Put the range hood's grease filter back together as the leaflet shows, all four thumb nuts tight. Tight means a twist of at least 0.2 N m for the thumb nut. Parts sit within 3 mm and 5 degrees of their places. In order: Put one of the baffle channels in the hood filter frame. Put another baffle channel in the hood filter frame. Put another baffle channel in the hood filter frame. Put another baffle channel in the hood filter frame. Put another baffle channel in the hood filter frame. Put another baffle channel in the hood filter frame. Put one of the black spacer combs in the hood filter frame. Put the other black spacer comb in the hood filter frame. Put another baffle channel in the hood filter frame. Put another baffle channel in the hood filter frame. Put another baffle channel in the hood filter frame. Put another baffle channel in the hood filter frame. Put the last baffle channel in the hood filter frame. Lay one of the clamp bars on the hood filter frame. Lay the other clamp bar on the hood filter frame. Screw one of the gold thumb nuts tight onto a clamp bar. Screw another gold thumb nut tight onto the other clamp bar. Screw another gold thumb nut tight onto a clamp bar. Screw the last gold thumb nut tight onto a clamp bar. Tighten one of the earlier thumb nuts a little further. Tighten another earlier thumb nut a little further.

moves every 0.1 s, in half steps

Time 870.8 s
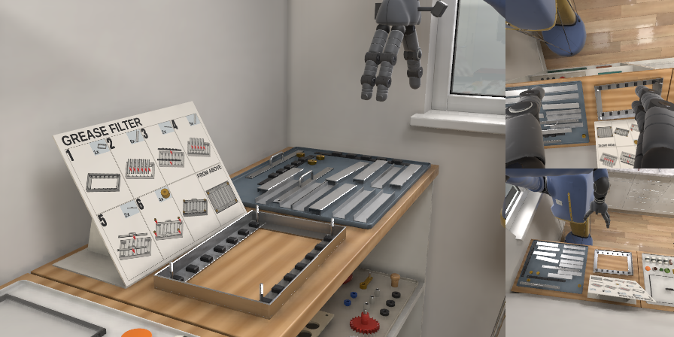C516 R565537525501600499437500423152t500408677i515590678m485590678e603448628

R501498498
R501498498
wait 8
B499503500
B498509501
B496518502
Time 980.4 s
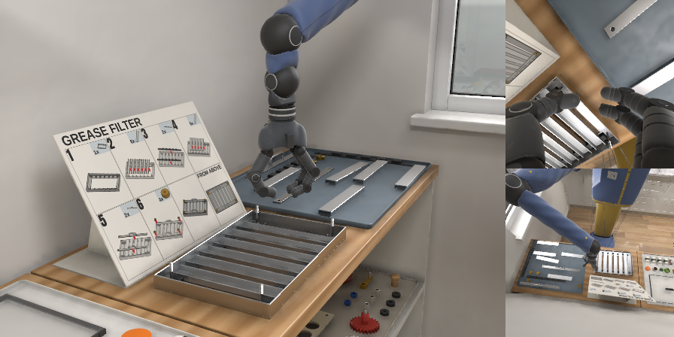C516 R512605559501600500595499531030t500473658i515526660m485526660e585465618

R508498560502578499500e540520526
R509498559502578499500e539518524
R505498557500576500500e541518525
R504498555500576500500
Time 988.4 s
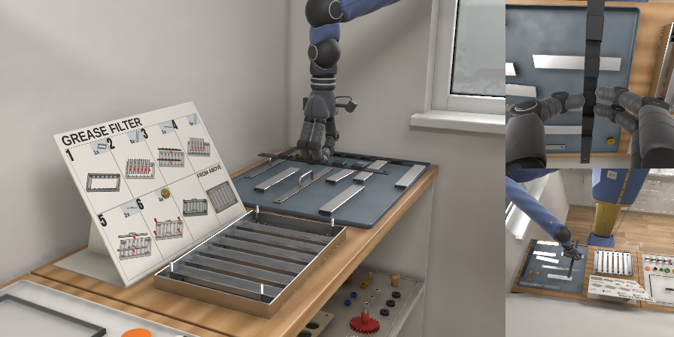C516 R536593586499600499450498413015t500481658i515518660m485518660e625469636

R481496413502446499500
R477496414502446499500
R477498414502446499500
R474496413500446500500e428496470
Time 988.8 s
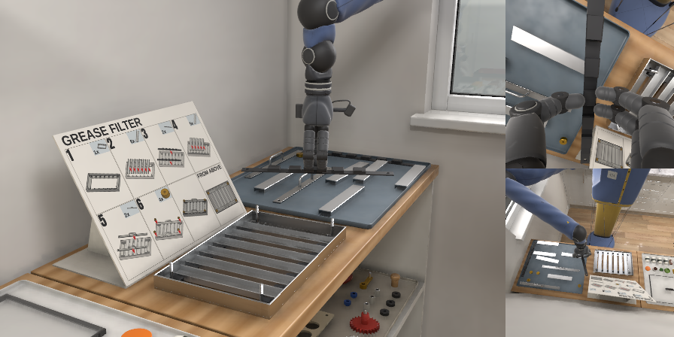C516 R531593568500600500489500401015t500481658i515518660m485518660e609467631

R470496411500446500500e426492466
R466496412502448499500e419494461
R458498415502446499500e415498454
R448498417501446502500e417496450
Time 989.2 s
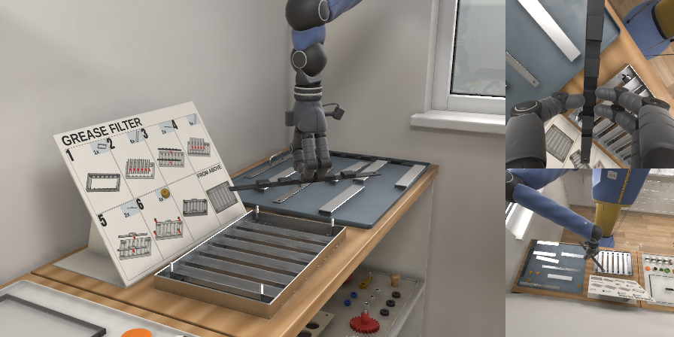C516 R523593549500600501531501405015t500481658i515518660m485518660e590465621

R440498420501446502500
R430496424501448502500
R422496430501450502500
R417496436501452502500e428492438
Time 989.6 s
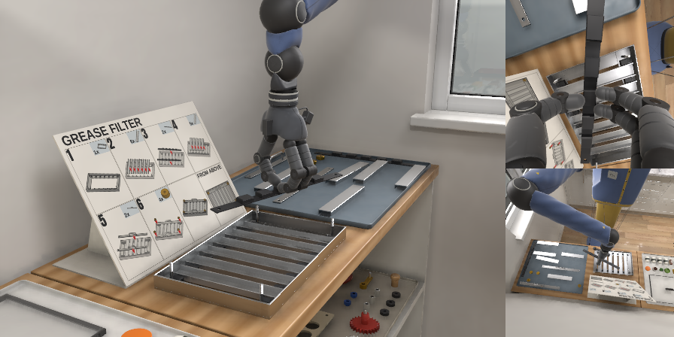C516 R510593535499600502562502422015t500481658i515518660m485518660e571464608

R413498441499454503500e430494434
R411500445499458503500e436498435
R410506448499470503500
R418516452501480502500t500507496i500496499m500496499
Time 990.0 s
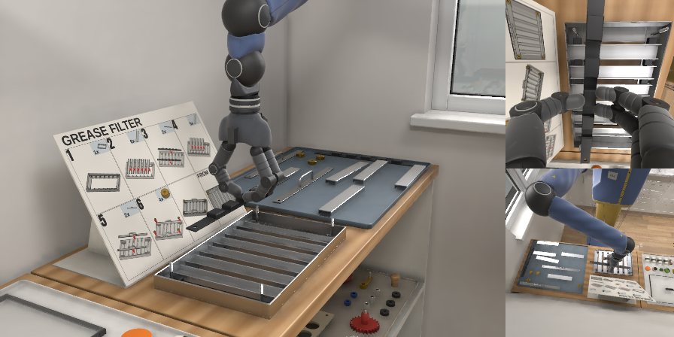C516 R490593522498600501585502447015t500481658i515518660m485518660e556463593

R438528463501490502500
R459540475
R480538489
R497528495
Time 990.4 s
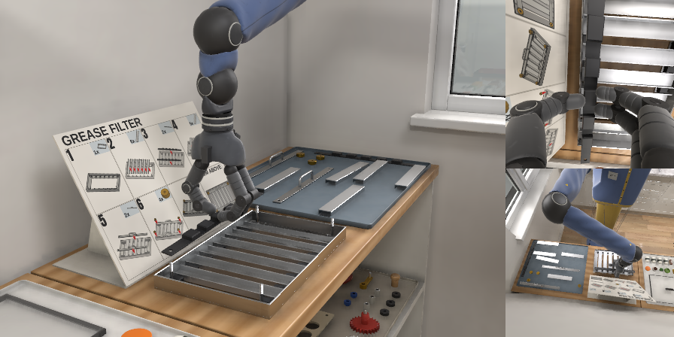C516 R477602515498600501588502453014t500481658i515519661m485518661e548469584

R503514498499500503500
hold
hold
hold
